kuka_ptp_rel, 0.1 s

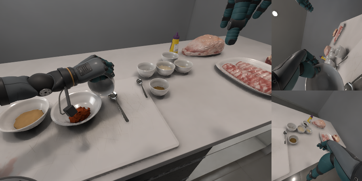R joints 144 10 -94 62 -75 97 -127, 442 -3 369, 0 0 -100, 100 0 0, 96, tips 15 -12 123, 21 106 124, 4 106 125, -13 107 122, -28 104 102. L joints 38 112 -49 124 81 10 -11, 461 317 163, 79 2 -62, -50 61 -62, 0, tips 15 -40 124, 21 -52 125, 4 -50 123, -11 -45 120, -28 -50 109. Torso joints 779. Camera 130 41 431, 69 34 -64, 45 -90 0

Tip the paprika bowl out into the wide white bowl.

R: PTP_REL {A1 -0.01, A2 0.14, A3 0.00, A4 0.35, A5 0.00, A6 -0.07, A7 0.20}
L: PTP_REL {A1 8.95, A2 -3.58, A3 -6.08, A4 -0.73, A5 -6.62, A6 -4.53, A7 6.43}
L: SET_index({index_x -0.1, index_y -0.8, index_z 1.3})
